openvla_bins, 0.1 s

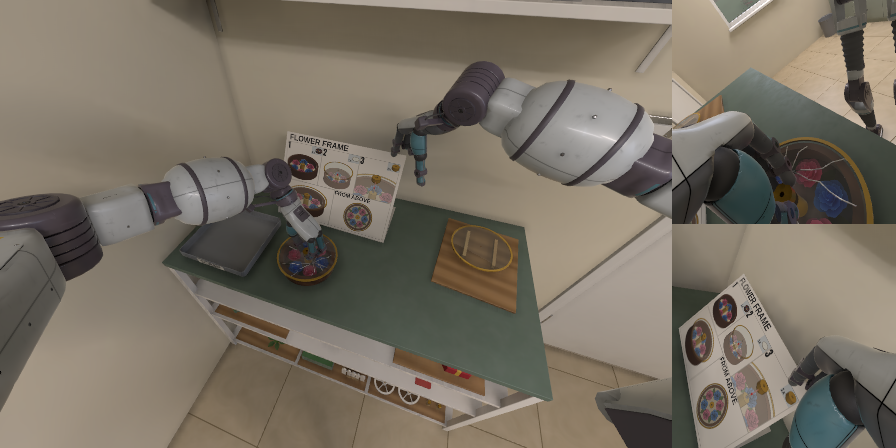R 191 -162 718, 0 67 74, -35 -69 63, 83, tips 21 -14 152, 22 125 154, 8 54 93. L -94 81 828, -2 68 74, -84 -42 36, 16, tips 21 -40 153, 33 -76 154, 8 -78 154. Base. Head -9 48. Camera 732, 0 -67 -74

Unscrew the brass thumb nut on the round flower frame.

128 128 128 128 128 128 179 128 128 128 128 128 128 128 128 128 128 128 128 128 106 103 3 128 127 128 128 128 128 128 128 128 128 128 128 128 128
